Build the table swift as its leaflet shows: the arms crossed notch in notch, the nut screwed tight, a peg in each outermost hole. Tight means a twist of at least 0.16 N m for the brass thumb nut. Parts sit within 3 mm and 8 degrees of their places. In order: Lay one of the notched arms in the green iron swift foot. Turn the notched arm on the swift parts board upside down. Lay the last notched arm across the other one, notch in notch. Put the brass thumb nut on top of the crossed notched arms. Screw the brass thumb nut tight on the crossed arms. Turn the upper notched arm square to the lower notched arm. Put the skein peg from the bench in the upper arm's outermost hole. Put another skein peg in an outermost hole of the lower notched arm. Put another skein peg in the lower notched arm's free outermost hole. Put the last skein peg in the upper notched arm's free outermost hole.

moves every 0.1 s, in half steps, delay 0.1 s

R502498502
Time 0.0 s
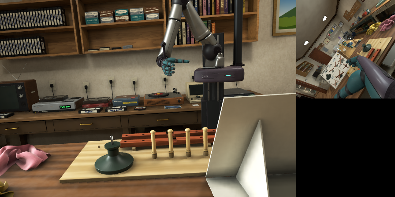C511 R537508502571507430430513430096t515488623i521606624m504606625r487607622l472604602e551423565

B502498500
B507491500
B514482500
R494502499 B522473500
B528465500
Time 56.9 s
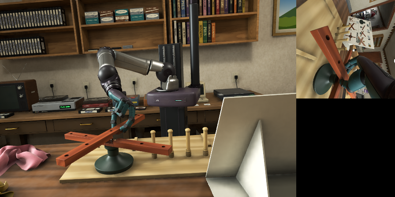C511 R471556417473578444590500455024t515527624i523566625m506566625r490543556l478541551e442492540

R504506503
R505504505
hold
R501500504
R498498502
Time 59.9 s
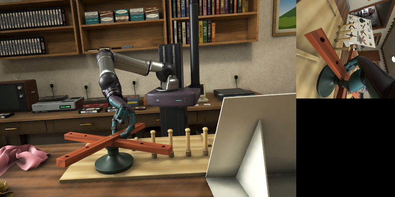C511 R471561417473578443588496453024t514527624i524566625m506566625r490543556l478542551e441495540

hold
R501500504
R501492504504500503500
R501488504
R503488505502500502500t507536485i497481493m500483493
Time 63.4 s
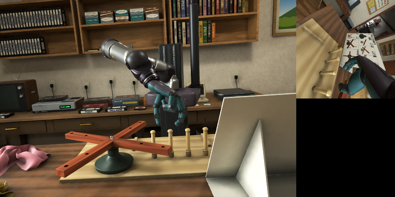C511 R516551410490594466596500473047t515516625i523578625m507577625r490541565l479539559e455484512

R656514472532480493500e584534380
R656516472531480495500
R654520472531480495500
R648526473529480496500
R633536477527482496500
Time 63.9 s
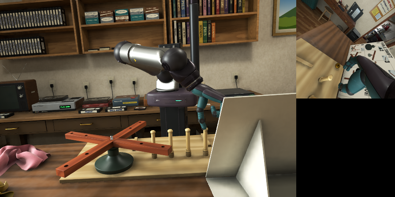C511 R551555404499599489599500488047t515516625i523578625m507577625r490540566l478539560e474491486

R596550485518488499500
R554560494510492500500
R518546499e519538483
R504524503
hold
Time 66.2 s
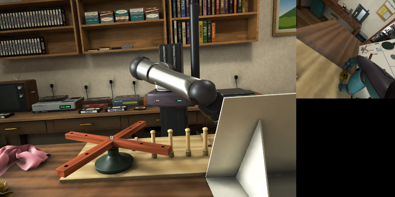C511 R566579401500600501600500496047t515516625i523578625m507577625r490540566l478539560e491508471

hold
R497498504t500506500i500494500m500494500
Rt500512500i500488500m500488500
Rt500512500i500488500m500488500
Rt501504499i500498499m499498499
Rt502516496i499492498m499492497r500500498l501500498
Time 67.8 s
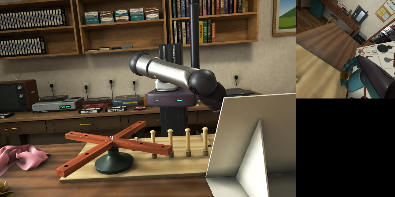C511 R566569401500600500600500496021t515530624i524565625m506566625r490541558l479540553e491504472

R500448502t500513496i499494498r499501499l500501499
hold
Rr500501499l500501499
Rt501515496r500501499l500501499
Rt501517495i499493498m499491496
R497494504t501518494i499492498m499490496r500501499
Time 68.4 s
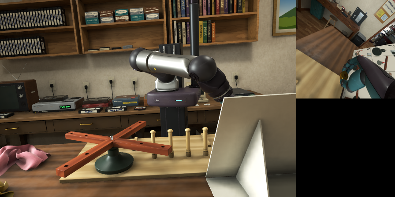C511 R566561401500600501600500496021t515529624i524565625m506566625r490542556l478541551e492500473

R489472504
R475448504
R436442506
R397452510500502500500
R364468513e426492543
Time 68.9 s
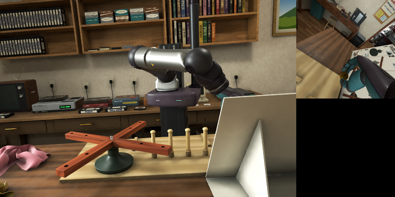C511 R562555401500600500600500496021t515529624i524564625m506566625r490543556l478542551e489497475

R350476515
R346484514500502500500
R346486514
R346488514
R344490516e449514539
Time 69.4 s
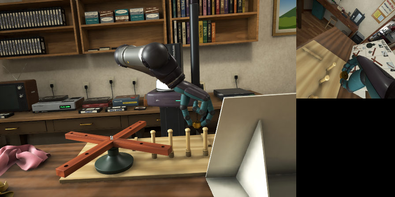C511 R530550403500600500600500495021t515529624i524564625m506566625r490543556l478542551e473495485

R346492514500502500500
R346494514
R346494514
R346494514
R352496513
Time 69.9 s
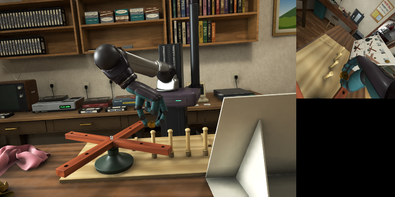C511 R495548406501600500600499494021t515529624i524564625m506566625r490543556l478542551e464497492

R364502513502502500500
R395516512
R428528509
R463524504500500502500
hold
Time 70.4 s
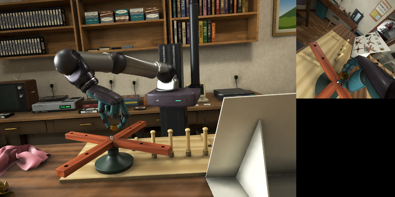C511 R468550408501600500600499493021t515529624i524564625m506566625r490543556l478542551e463502491

hold
R502500502
hold
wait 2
R504498503
hold
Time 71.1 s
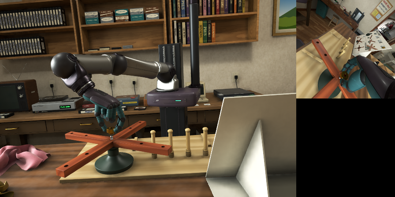C511 R466552408500600500600500493021t515529624i524564625m506566625r490543556l478542551e463503491

R504498503
hold
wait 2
R500502502
R498506502
R498510502
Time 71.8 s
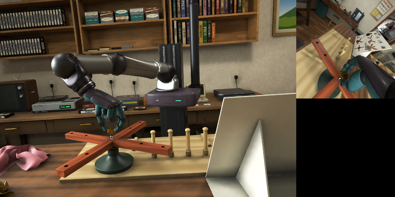C511 R466552408500600500600500493021t515529624i524564625m506566625r490543556l478542551e463503491

R499508504
R501506504
R503502507
R499500504
R497498504
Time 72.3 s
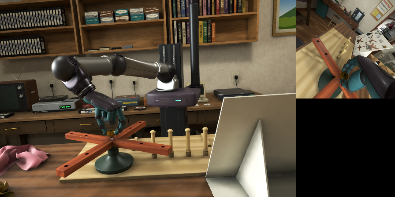C511 R466554408500600500600500493021t515529624i524564625m506566625r490543556l478542551e463504491

R498500500
R500500498
R502500498
R506498503
R505498507
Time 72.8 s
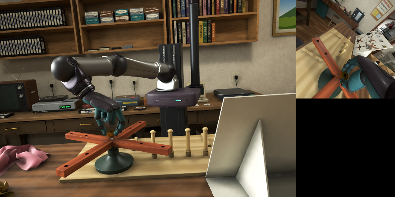C511 R466554408500600500600500493021t515529624i524564625m506566625r490543556l478542551e463505490

R501498508e493506505
R499502506
R500504502
hold
hold
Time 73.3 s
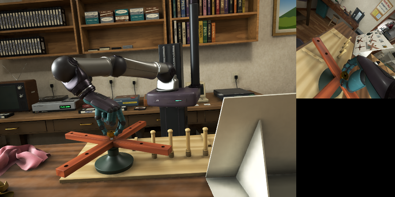C511 R466555408500600500600500493020t515529624i524564625m506566625r490543556l478542551e462505491

hold
R500500502
R500502502500506500500
R502502502500536500500t501517495i498492497m501490496
R503500507500570500500
R503500507500598500500
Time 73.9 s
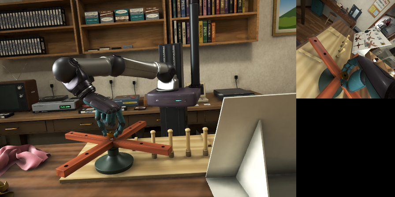C511 R466556408500600501598500481020t515529624i524563624m506566625r490543556l478542551e461505493

R501500506500616500500e445430619
R501500504498626500500t503518494i498493498
R499500504498630500500
R497500504498628500500t504519494m499489496
R498502502498622500500i499492498
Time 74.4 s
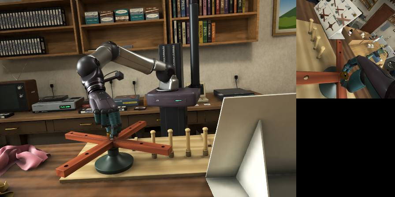C511 R467556408500600501546501411021t514530624i523564624m507566625r490543556l478542551e451487516

R496504499498616500500m499488495
R498504500498610500500e669374442
R500502500500606502500
R500502502500604502500
R502502502500604502500t502520494i498491498e670468426
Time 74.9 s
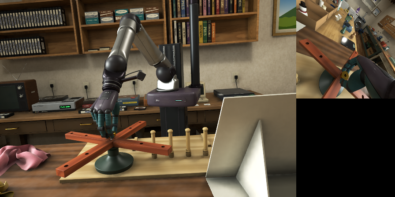C511 R466556408501600501463501407020t516529624i523563624m506565624r490543556l478542551e481458509

R503500505500608502500
R503502505500616502500
R505502505502624502500m500489496
R505502505502630502500t501519494e565562421
R505502505504632503500
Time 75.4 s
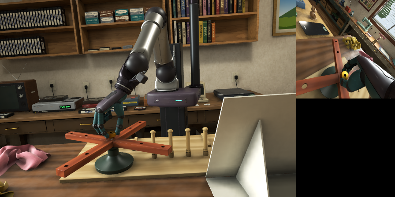C511 R466555407501600499405501468020t516530624i523564625m507566624r490543556l478542551e511456494

R505504507502632500500t500517495i499491497m499489497
R503504507502630500500m499490497
R501504506502622498500t500516495
R501504504502614498500
R501504504502586498500i499493498m500491497
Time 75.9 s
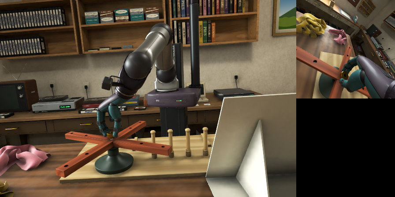C511 R466555407499600499420500560021t516529624i523564625m506565625r490543556l478542551e515476477

R501502506502548498500t500516495
R503502507
hold
hold
R503502505502496498500t500512497i499495499m500494498
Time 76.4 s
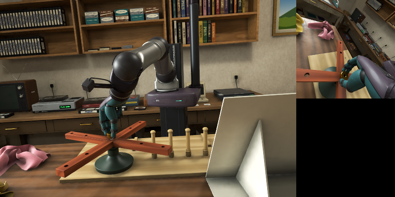C511 R466555407499600499441500581021t516528624i523563625m506565625r490543556l478542551e510490471

R503502505502488498500t500504499i500499499m500498499
R507502505500458498500t500499500i500501500m500501500
R509500506500428500500t499497500i500504500m500504500e532406540
R511498506500400500500t499495500i500506500m500506500r500500501
R509494506500384500500t498493500i500508501m500507501r500499502l500499501
